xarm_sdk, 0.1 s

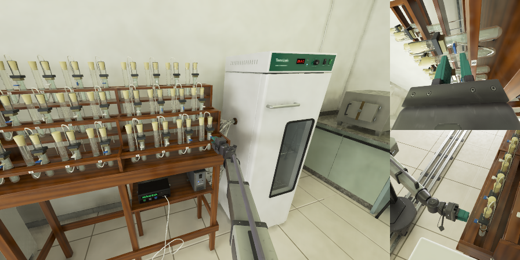R 883 -286 1227, 100 1 0, 0 0 -100, 22. Base. Head -19 22. Camera 43 140 1676, 88 -30 -37, -32 -95 0
arm.set_servo_cartesian([883.1, -286.4, 1227.4, -90.0, 0.1, -89.3])
arm.set_gripper_position(199)
base.move(0.0, 0.0, 0.0)
head.move(-18.9, 21.9)

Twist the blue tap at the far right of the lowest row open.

arm.set_servo_cartesian([888.8, -287.3, 1227.4, -90.0, 0.1, -89.3])
base.move(0.0, 0.3, 0.0)
